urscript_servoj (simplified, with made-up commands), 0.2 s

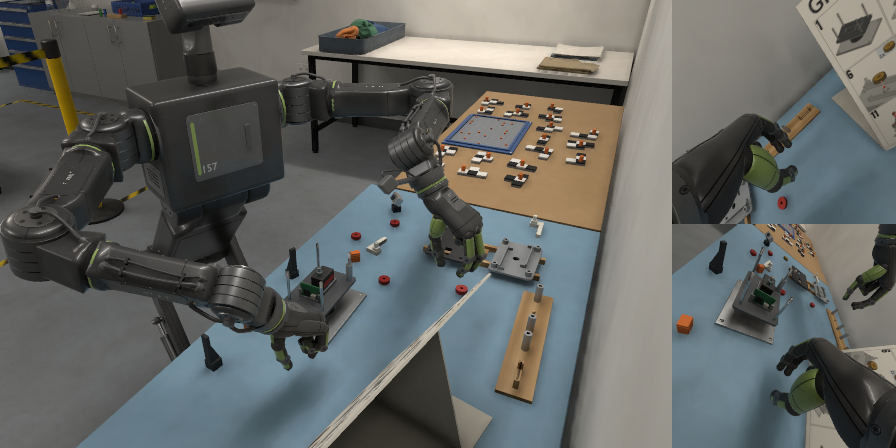R joints 84 37 -95 80 120 -60 -63, 504 -107 58, 0 0 -100, -8 100 0, 30, tips 15 25 125, 24 70 125, 7 70 126, -10 40 66, -21 39 60. L joints 94 42 -94 100 56 -77 76, 572 190 150, 2 0 -100, -97 -23 -2, 27, tips 15 -26 124, 24 -68 125, 6 -68 125, -10 -40 66, -22 -39 59. Torso joints 374. Base. Camera 1047 -435 673, -69 53 -50, 61 79 -2
right: servoj([1.4688, 0.6489, -1.6602, 1.4021, 2.0888, -1.0455, -1.0943])
right: rq_move(176)
right: set_thumb([0.015, 0.025, 0.125])
right: set_index([0.024, 0.070, 0.125])
right: set_middle([0.007, 0.070, 0.126])
right: set_ring([-0.010, 0.040, 0.066])
right: set_little([-0.021, 0.039, 0.060])
left: servoj([1.6483, 0.7384, -1.6344, 1.7533, 0.9762, -1.3497, 1.3257])
left: rq_move(183)
left: set_thumb([0.015, -0.026, 0.124])
left: set_index([0.024, -0.068, 0.125])
left: set_middle([0.006, -0.068, 0.125])
left: set_ring([-0.010, -0.040, 0.066])
left: set_little([-0.022, -0.039, 0.059])
set_torso([0.374])
set_base([0.000, 0.000, 0.0000])

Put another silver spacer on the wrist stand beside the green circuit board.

right: rq_move(175)
right: set_middle([0.006, 0.070, 0.126])
right: set_little([-0.021, 0.039, 0.059])
left: servoj([1.5947, 0.6935, -1.6299, 1.5379, 0.9728, -1.2323, 1.1969])
left: set_middle([0.007, -0.068, 0.125])
left: set_little([-0.021, -0.039, 0.059])
